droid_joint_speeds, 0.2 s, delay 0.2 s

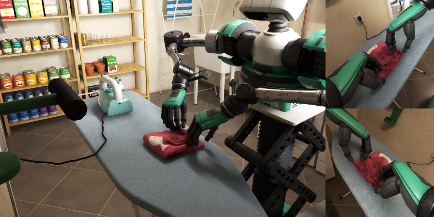R joints 93 64 -99 132 51 -43 59, 430 -65 913, 0 26 -97, 88 46 13, 23, tips 15 28 124, 21 66 125, 4 66 125, -12 66 122, -28 68 109. L joints 98 61 -103 133 51 -43 63, 422 51 917, -2 -26 -96, -88 47 -11, 23, tips 15 -28 125, 21 -66 125, 4 -66 125, -12 -66 121, -28 -68 109. Torso joints 238. Base. Camera 963 750 1388, -45 -80 -38, -87 50 -2

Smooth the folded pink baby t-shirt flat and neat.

[0.04, 0.01, -0.01, 0.07, 0.11, -0.08, -0.14, 0.76, 0.000, 0.000, 0.000, 0.000, 0.000, 0.000, 0.000, 0.000, 0.000, 0.000, 0.000, 0.000, 0.000, 0.000, 0.000, 0.10, 0.08, 0.00, 0.04, 0.27, 0.03, -0.31, 0.75, 0.000, 0.000, 0.000, 0.000, 0.000, 0.000, 0.000, 0.000, 0.000, 0.000, 0.000, 0.000, 0.000, 0.000, 0.000, 0.000, 0.000, 0.000, 0.00]
